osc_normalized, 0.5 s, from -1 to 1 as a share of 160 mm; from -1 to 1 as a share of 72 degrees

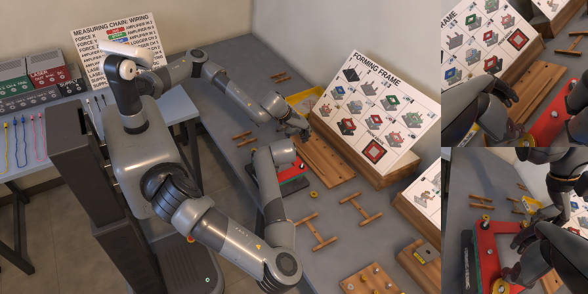R 492 -64 118, -1 0 -100, 66 75 -1, 39, tips 21 22 123, 26 78 124, 6 78 124, -15 78 121. L 623 17 123, 1 0 -100, -97 24 -1, 41, tips 14 -20 123, 26 -77 125, 6 -78 125, -15 -79 121. Base. Camera 36 -649 1014, 25 63 -74, 92 -40 -3

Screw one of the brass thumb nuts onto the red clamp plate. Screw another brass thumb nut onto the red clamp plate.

[-0.071, -0.121, -0.002, 0.000, 0.000, 0.000, 0.02, -0.030, -0.035, -0.005, 0.000, 0.000, 0.000, 0.000, 0.000, 0.000, 0.000, 0.000, 0.000, -0.142, 0.003, -0.004, 0.000, 0.000, 0.000, 0.01, 0.018, 0.038, 0.005, 0.000, 0.000, 0.000, 0.000, 0.000, 0.000, 0.000, 0.000, 0.000, 0.002, 0.000, -0.002]
